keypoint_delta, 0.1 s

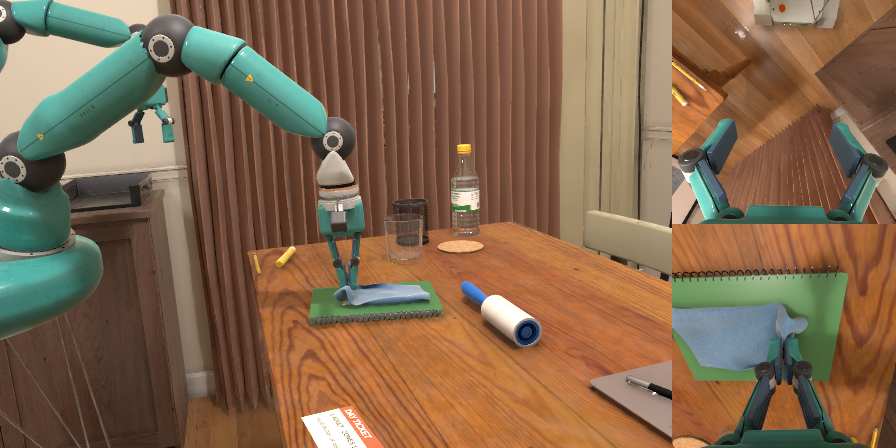R 0 297 953, 4 100 0, -100 4 0, 3. L -436 75 1418, 0 100 0, -83 0 56, 96. Camera 1094, -1 21 98, 100 7 0

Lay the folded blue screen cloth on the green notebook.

R492514500500500500491499500 L500500500
